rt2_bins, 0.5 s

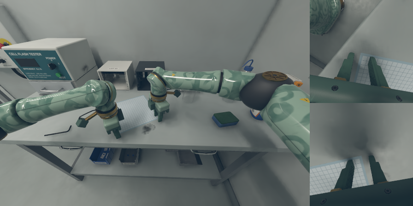R 540 -3 913, 2 0 -100, -88 -47 -2, 32. L 442 176 913, 1 -1 -100, 88 47 0, 31. Camera 183 2 1302, 77 2 -64, 3 -100 0

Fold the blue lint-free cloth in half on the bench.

0 129 129 131 129 129 128 200 129 128 127 128 129 128 200
